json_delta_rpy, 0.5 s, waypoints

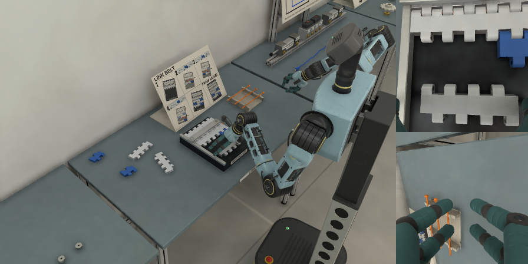R 392 -435 109, 63 -11 -77, -76 13 -64, 20, tips 19 -18 131, 19 18 131, -19 18 131, -19 -18 131. L 472 93 64, 46 0 -89, -17 -98 -9, 112, tips 19 83 120, 19 -83 121, -19 -84 120, -19 83 121. Base. Camera -154 1258 1327, 41 -62 -67, -83 -55 0

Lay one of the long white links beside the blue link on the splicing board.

{"right": {"position": {"x": -0.1, "y": -0.8, "z": -0.4}, "thumb": {"thumb_x": 0.0, "thumb_y": 0.8, "thumb_z": 0.1}, "index": {"index_x": 0.0, "index_y": 0.1, "index_z": 0.3}, "middle": {"middle_x": 0.0, "middle_y": 0.1, "middle_z": 0.3}, "ring": {"ring_x": 0.0, "ring_y": -0.2, "ring_z": 0.4}}, "left": {"position": {"x": 6.1, "y": 27.6, "z": 1.7}, "rotation": {"roll": 0.8, "pitch": -3.0, "yaw": -0.4}, "thumb": {"thumb_x": 0.0, "thumb_y": 0.0, "thumb_z": 0.4}, "index": {"index_x": 0.0, "index_y": -0.3, "index_z": -0.2}, "middle": {"middle_x": 0.0, "middle_y": 1.5, "middle_z": 0.8}, "ring": {"ring_x": 0.0, "ring_y": -0.3, "ring_z": 0.3}}, "base": {"forward": 0.2, "left": 0.1, "turn_left": 0.0}}
